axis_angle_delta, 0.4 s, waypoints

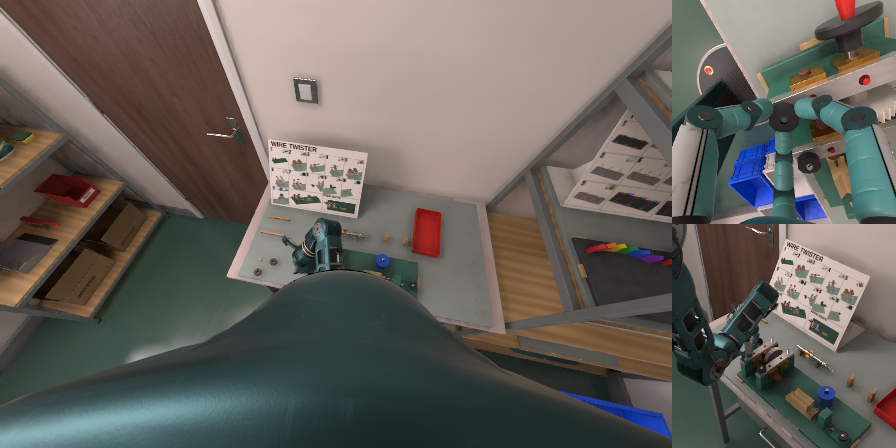R 356 113 127, 0 1 -100, 49 -87 -1, 26, tips 0 -21 151, 18 10 152, -19 11 152. Base. Camera 97 5 912, 50 3 -87, 7 -100 0

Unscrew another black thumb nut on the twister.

position: 0.0 -0.1 0.0; rotation: -0.72 -0.05 -0.69 0.7; gripper: 3.1; thumb: 0.0 -0.3 -0.1; index: 0.3 0.1 0.0; middle: -0.2 0.1 0.0
base: 0.0 0.0 0.0
